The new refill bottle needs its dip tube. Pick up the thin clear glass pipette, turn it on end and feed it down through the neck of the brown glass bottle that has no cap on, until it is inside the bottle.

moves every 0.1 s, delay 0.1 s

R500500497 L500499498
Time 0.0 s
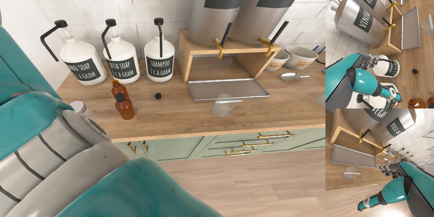C553 R542505300500600500565500576063t510492581i514569582m503570583r492570580l481569568e548496243 L482509328500600499435499424063t510508581i514431582m503430583r492430580l481431568e437504287

hold
Lr500507501l500501501
Li501500500m501500500r500528496l501516505
Li502500500r501542478l504536497
Lm501500500r502534465l505540479
Lr501515472l503526470
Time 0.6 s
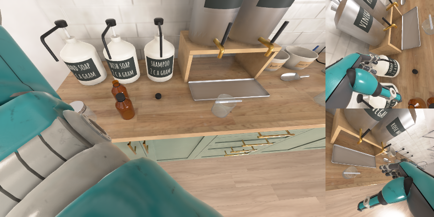C553 R542505300500600500565500576063t510492581i514569582m503570583r492570580l481569568e548496243 L482509328500600499435499424063t510508581i515431582m503430583r493467568l484459570e437504287

Lr500502486l501507477
Lr500500497l500500490
Lt500499500i500501500m500501500r500500496l500499495
L500507498500499500500t500486501i500514501m500512500
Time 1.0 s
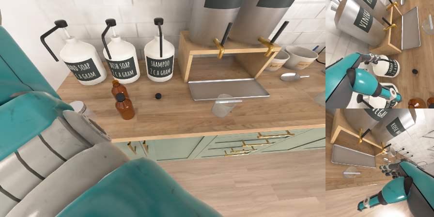C553 R542505300500600500565500576063t510492581i514569582m503570583r492570580l481569568e548496243 L482509328500600499435499424063t510508581i516431582m504430583r493474547l486474542e437504287

L500519498500498499500
R500500498 L499533498500496498500t500493500i500508500m500508500
L499546498500494497500t500494500
L501555498500493496500t500499500
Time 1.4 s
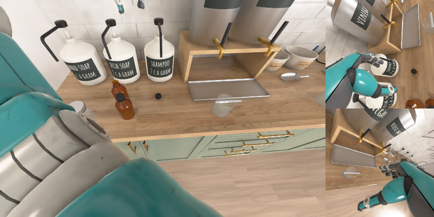C553 R542505300500600500565500576063t510492581i514569582m503570583r492570580l481569568e548496243 L482519328502600499438500421043t510496582i516443583m504441583r493474544l486474539e433516290

Re499501501 L506558497500492495500t500493500i500502500m500503500e509579522
L511559497499489495500t500498500i500501500m500501500
L515560496498486494500t500492499i500504500m500504499r500500499l501500499
L525554494499485493500t500503500i499500500m500501500r501500500l501500500
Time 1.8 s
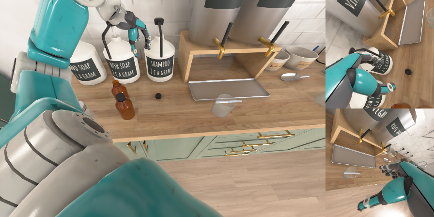C553 R543505300500600500565500576063t510492581i514569582m503570583r492570580l481569568e548496243 L486544328509600499450503413037t510491582i516444583m504443583r493474544l486474539e438547295

L536547493499485492500i500499500e511525498
L545538493499485492500e522516508
L552528494499486492500e538519515
L557520494499486493500r499500500
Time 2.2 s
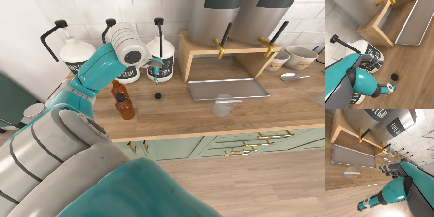C553 R542505300500600500565500576063t510492581i514569582m503570583r492570580l481569568e548496243 L499562326518598500468506405039t510493582i516444583m504444583r494474544l486474539e442555296

L561515493499487494500
L562513491500488494500
L562512491500488494500
L559512492499488494500
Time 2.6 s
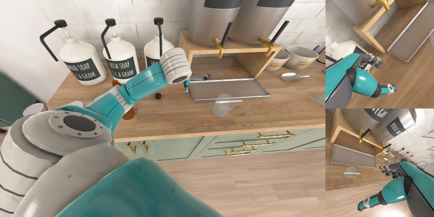C553 R542505300500600500565500576063t510492581i514569582m503570583r492570580l481569568e548496243 L524569324527596503488506401040t510494582i516444583m504444583r493474544l486474539e467563300

L552512493499488494500
L543512495500491495500
L533513496500494496500
L523512497
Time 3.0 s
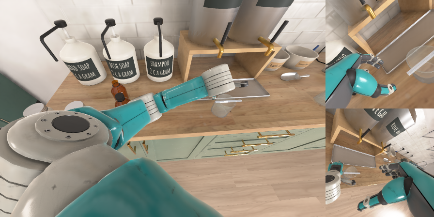C553 R542504302500600500565500576063t510492581i514569582m503570583r492570580l481569568e548495245 L549574324534594507506506400040t510494582i516444583m504444583r493474544l486474539e491565297

L513510498
L506506499
hold
hold
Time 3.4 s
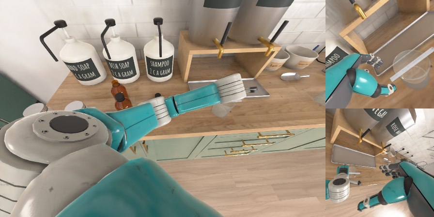C553 R542504302500600500565500576063t510492581i514569582m503570583r492570580l481569568e548495245 L555578324535593508507505400040t510494582i516444583m504444583r493474544l486474539e494565295

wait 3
L499499498
hold
hold
L501505498t500496500i500504500m500505500
L504511499t500489500i500512500m500512500
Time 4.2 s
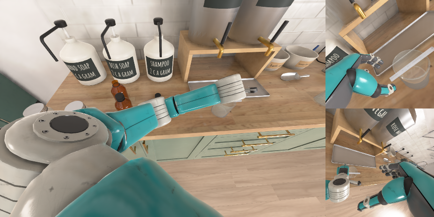C553 R542504302500600500565500576063t510492581i514569582m503570583r492570580l481569568e548495245 L555579324535593508507505400039t510493582i516444583m504445583r493474544l486474539e494565295

L505515500t500489500m500512500
L505515500t500490500i500506500m500505500
L504511499i500505500m500504500
L503506499t500496499i500504499m500503499
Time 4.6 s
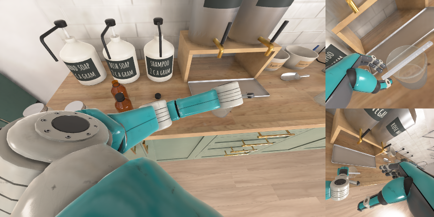C553 R542504302500600500565500576063t510492581i514569582m503570583r492570580l481569568e548495245 L557585324535593507507505400016t510481583i516455583m504455583r493474544l486474539e494566293

Lt500499500i500502500m500501500
L500500498m500501500
Lt500501500
hold
L499499499t500495500i498503500m499504500
